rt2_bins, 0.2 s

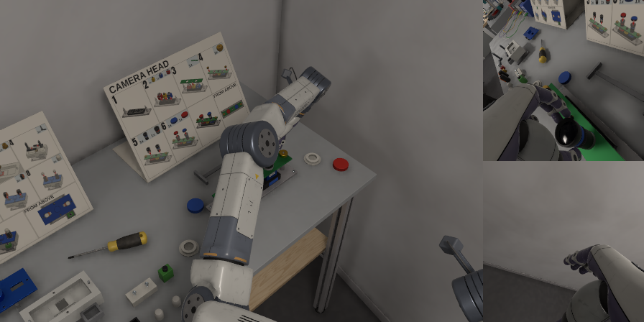R 520 43 274, 0 0 -100, 100 0 0, 96, tips 15 -12 123, 21 106 124, 4 106 125, -13 107 122, -28 104 102. L 354 712 133, -1 0 -100, 99 14 -1, 43, tips 15 -18 124, 24 -76 126, 7 -76 126, -10 -40 66, -21 -39 60. Base. Camera -17 -206 1097, 21 67 -72, 95 -30 0

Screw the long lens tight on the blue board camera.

0 128 128 128 128 128 128 0 128 128 128 128 128 128 128 128 128 128 128 128 128 128 128 128 128 128 128 128 128 140 128 128 128 128 128 128 128 128 128 128 128 128 128 128 128 128 128 128
